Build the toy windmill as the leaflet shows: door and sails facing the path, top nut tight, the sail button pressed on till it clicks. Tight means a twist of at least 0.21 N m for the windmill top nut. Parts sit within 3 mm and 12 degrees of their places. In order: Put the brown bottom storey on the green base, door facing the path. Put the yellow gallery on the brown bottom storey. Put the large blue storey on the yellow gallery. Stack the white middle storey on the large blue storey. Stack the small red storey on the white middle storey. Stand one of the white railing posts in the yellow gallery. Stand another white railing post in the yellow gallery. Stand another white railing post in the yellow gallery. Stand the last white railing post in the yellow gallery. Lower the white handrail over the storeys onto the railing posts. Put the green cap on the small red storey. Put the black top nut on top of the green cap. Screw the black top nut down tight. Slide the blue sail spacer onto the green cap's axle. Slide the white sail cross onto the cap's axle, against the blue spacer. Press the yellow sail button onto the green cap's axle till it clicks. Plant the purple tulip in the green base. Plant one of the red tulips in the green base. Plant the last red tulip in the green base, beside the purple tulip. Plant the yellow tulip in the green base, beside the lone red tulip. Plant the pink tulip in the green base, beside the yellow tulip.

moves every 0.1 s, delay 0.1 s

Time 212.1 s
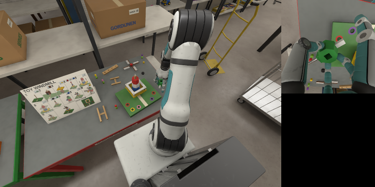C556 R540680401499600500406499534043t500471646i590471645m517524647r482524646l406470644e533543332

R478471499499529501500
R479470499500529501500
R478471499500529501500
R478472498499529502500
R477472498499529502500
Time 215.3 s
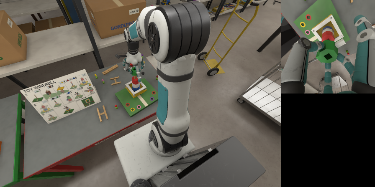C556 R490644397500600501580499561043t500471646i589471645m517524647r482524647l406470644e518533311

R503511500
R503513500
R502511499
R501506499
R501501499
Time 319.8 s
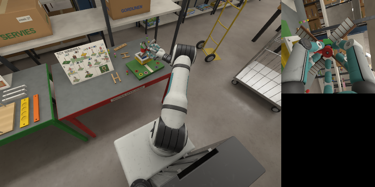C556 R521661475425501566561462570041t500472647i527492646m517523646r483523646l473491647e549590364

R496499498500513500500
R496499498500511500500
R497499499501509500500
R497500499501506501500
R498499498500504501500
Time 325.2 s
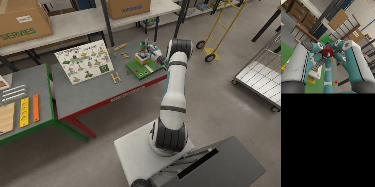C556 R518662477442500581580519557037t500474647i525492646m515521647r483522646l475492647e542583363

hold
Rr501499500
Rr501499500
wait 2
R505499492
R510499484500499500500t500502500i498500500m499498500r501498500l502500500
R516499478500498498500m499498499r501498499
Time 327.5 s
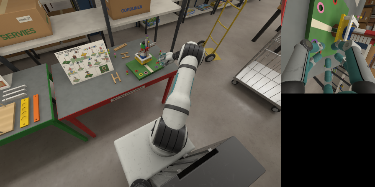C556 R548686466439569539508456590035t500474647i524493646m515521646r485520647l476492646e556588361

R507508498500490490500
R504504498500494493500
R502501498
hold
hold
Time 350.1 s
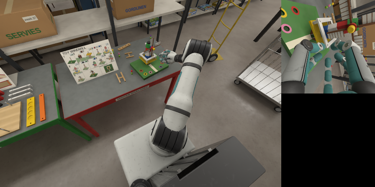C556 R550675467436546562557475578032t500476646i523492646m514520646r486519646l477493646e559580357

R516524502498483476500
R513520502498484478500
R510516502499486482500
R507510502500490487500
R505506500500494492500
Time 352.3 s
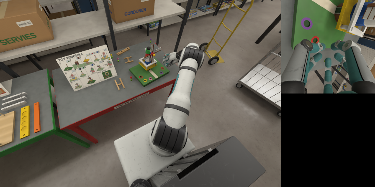C556 R560690469448576539509460591032t500476646i523492646m514520646r486519646l477493646e559593362

B547475499
B549474500
B551473500
B553472499
B554471499
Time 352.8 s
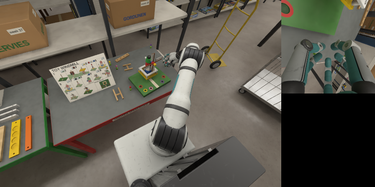C556 R560690469448576539509460591032t500476646i523492646m514520646r486519647l477493646e559593362

B555470500
B555470500
B554471499
B553472499
B552473500
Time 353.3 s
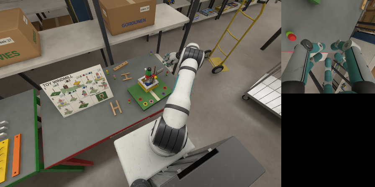C556 R560690469448576539509460591032t500476646i523492646m514520646r486519646l477493646e559593361

B550473500
B548474499
B545476499
B542478500
B538479500
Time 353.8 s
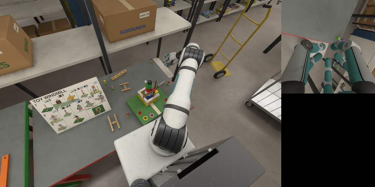C556 R560690468448576539509460591032t500476646i523492646m514520646r486519647l477493646e559593361

B534481499
B530484499
B526487500
B521489500
B516491500
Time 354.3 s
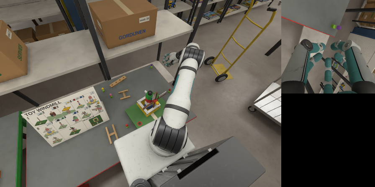C556 R560690468448576539509460591032t500476646i523492646m514520646r486519646l477493646e559592361

B511494500
B506496500
hold
hold
hold
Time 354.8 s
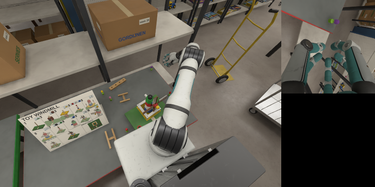C556 R560690468448576539509460591032t500476646i523492646m514520646r486519646l477493646e559592361

hold
R490501501497502496500
R480503502494503492500
R467506503492504486500
R458510503491504482500
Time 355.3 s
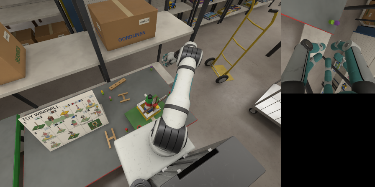C556 R556691469454581536509464593032t500476646i523492646m514520646r486519647l477493646e555591362

R455510503493503481500
R458509502495502480500
R462504500496501481500
R466499498498500482500
R476497497499500485500
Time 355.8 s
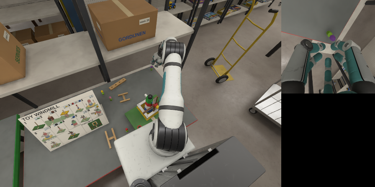C556 R535697471486595527503473596032t500476646i523492646m514520646r486519647l477493646e535587365

R486498498500500489500
R494504499500500494500
R499510498
R501509498
hold
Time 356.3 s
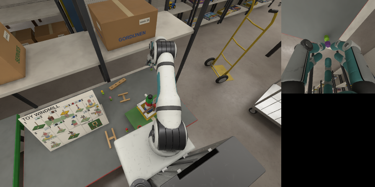C556 R529699470503596526498474597032t500476646i523492646m514520646r486519647l477493646e527587366

hold
hold
R499507502
R499515504499501500500
R499517504
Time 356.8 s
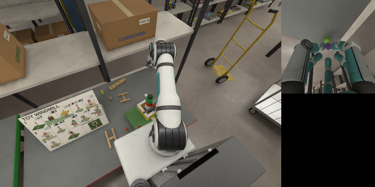C556 R528702471503597526498474597032t500476646i523492646m514520646r486519647l477493646e527589367

R500514504
R501511502
R501509501
R500504501
hold
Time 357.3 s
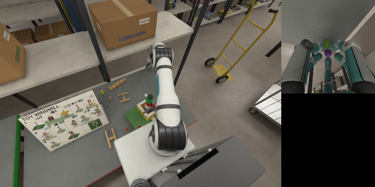C556 R529709473503597525499475597032t500476646i523492646m514520646r486519647l477493646e527597369

hold
Rt500501500i499500500m499499500r501499500l501500500
Rt500504500i496501500m497497500r503496500l504501500
hold
Rt500504500i496502500m497496500r503496500l504501500
Rt500504500i496502500m498496500r503496500l504502500
Rt500504500i496502500m498496500r503496500l504502500
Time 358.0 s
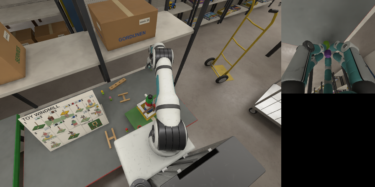C556 R529710473503597525499475597024t500480646i519493646m512517646r489515647l481494646e527598369

Rt500504500i496501500m497496500r503496500l505502500
Rt500504500i495501500m497496500r503495500l505501500
Rt500499500i499500500m497496500r501499499l505501500
Rt500501499i498501499m498498499r502497498l502501499
Rt500505497i493502496m496494496r505493495l506502496
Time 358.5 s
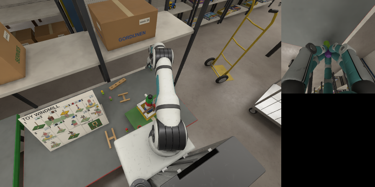C556 R529709473503597525499475597016t500483647i516495647m509513648r491512648l486495648e527597369

Rt500509496i488504493m494491493r508490493l510504493
Rt500509496i487504493m493490493r508489493l512504493
R500498499
R500493497
R500486495i488504493
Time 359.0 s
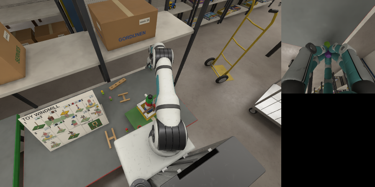C556 R529709473503597525499475597013t500484646i515495646m509511646r492511647l487496646e527598369

R500477493
R500470490500498501500
R501469480500490501500
R502473470499481502500
R503480463498478502500
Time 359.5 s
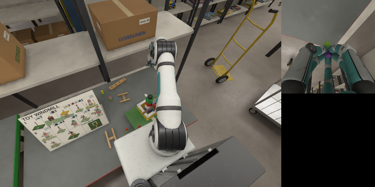C556 R529698468500597526493475596013t500484646i515495646m509511646r492511647l487496646e528584364

R503487458498477503500
R503493454498478503500
R504495451499479503500
R504496449500480503500
R503496450500480503500
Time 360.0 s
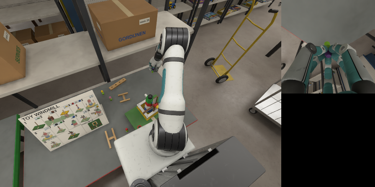C556 R530691445486597521456475586013t500484646i515495646m509511646r492511647l487496646e533565354

R502497456500483502500
R502498464500486502500
R503498474500490502500
R502498482500494501500
R501498490500497501500
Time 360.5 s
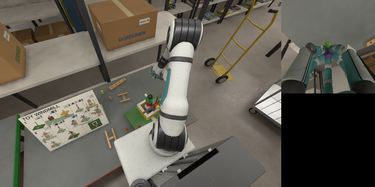C556 R531690424477596517434472570013t500484646i515495646m509511646r492511647l487496646e536554345

Rt500509495r506490494l511502494
hold
hold
hold
hold
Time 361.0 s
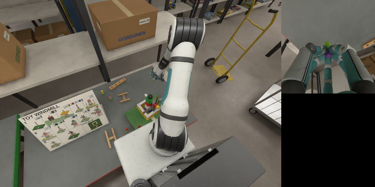C556 R531690421475596516433471568013t500485646i515495646m508512646r492510647l487496646e536554344

B494500500
B483500500
B470499501
B458499501
B449499501
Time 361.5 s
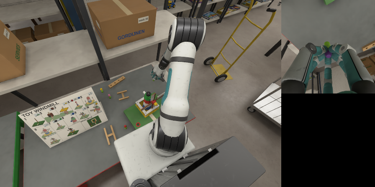C556 R531690420476596516433471568013t500485646i515495646m508512646r492510647l487496646e536553345

B443500501
B439500501
Ri487503493m495490494r507491494 B436499501
B437499501
B440499501
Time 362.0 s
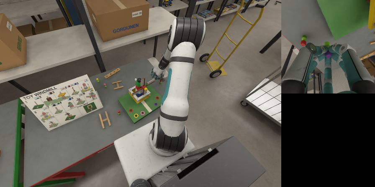C556 R531690421475596516433471568013t500485646i515495646m509511646r492511647l487496646e535553347

B445499501
B453499501
B463500501
B474500501
B486500500
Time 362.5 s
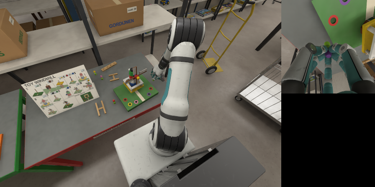C556 R530689422475595516433471568013t500485646i515495646m509511646r492511647l487496646e535554347

hold
hold
hold
hold
hold
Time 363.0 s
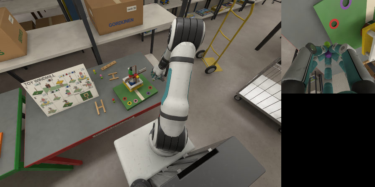C556 R531690421475596516433471568013t500485646i515495646m509511646r492511647l487496646e536554344

R498500490501497500500
R494501480501493500500
R488500468502489499500
R483500460503485499500
R479503456503483499500
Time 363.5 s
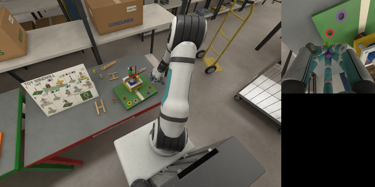C556 R527690411474595515424470558013t500485646i515495646m509511646r492511647l487496646e535551341

R480508458503483498500
R486513466502486498500
R492516477501490498500
R495516490501494499500m494491494r506491495
R497513499
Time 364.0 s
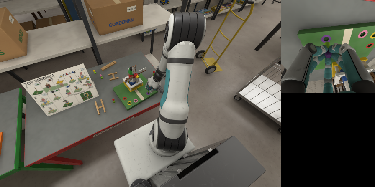C556 R519697394474596513411471536013t500485646i515495646m509511646r492511647l487496646e532547337

R499506502500500500500
R500501500
hold
hold
hold
hold
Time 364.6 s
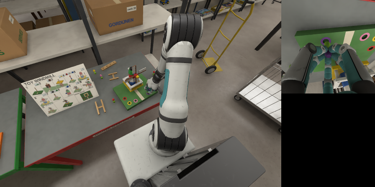C556 R518699395474596513411471535013t500485646i515495646m509511646r492511647l487496646e531549340

R500499500
R501499500
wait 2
R500500500
hold
R501500499
